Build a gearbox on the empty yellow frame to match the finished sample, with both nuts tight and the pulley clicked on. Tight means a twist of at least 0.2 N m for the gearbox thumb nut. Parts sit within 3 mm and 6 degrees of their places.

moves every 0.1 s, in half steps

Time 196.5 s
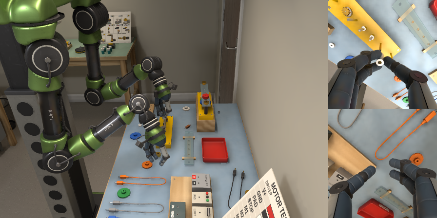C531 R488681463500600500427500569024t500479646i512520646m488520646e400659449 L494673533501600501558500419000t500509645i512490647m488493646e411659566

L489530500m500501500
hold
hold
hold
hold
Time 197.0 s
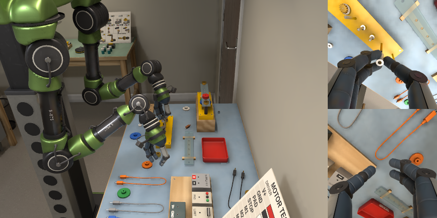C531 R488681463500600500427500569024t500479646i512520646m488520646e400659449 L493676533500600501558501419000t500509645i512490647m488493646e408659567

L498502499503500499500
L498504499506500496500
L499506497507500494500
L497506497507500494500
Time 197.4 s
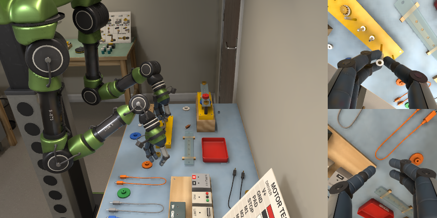C531 R488681463500600500427500569024t500479646i512520646m488520646e400659449 L493677533502600503558502419000t500509645i512490647m488493646e408659568

L497504497506500496500
L497504497505500498500
L498502499
hold
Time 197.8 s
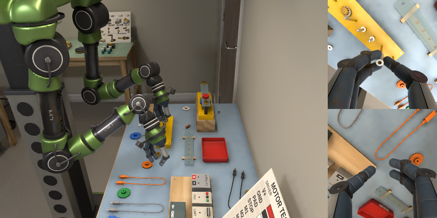C531 R488681463500600500427500569024t500479646i512520646m488520646e400659449 L493678532504600507559503419000t500509645i512490647m488493646e407659569

hold
L497502501
L497504501
L500506500
L500508500
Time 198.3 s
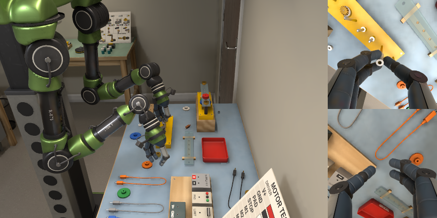C531 R488681463500600500427500569024t500479646i512520646m488520646e400659449 L493679532503600507558503419000t500509645i512490647m488493646e407659569

L500508500
L498508499
hold
hold
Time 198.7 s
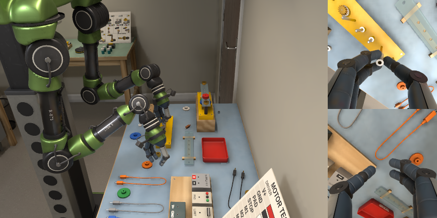C531 R488681463500600500427500569024t500479646i512520646m488520646e400659449 L493680532503600507559503419000t500509645i512490647m488493646e407659569

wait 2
L499504502
L499510502
L499514502
L498514499500498500500
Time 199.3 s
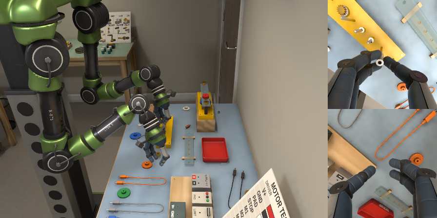C531 R488681463500600500427500569024t500479646i512520646m488520646e400659449 L493681532503600507558503419000t500509645i512490647m488493646e406659569

L498512499500494500500
L498512499500490500500
L497512501500488500500
L497512501501486498500
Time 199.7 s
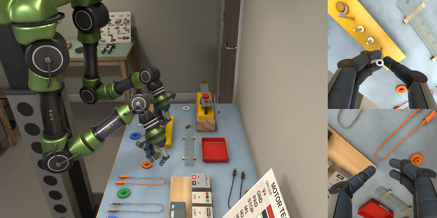C531 R488681463500600500427500569024t500479646i512520646m488520646e400659449 L493684532503600507562504422000t500509645i512490647m488493646e405658570

L499512502501486498500
L499512502500486500500
L500512500500486500500
L500512500500486500500
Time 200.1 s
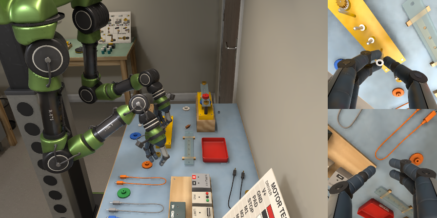C531 R488681463500600500427500569024t500479646i512520646m488520646e400659449 L493686533502600507569504427000t500509645i512490647m488493646e404658570

L498512499500486500500
L497512501500488500500
L498512499500488500500
L500512500501488498500
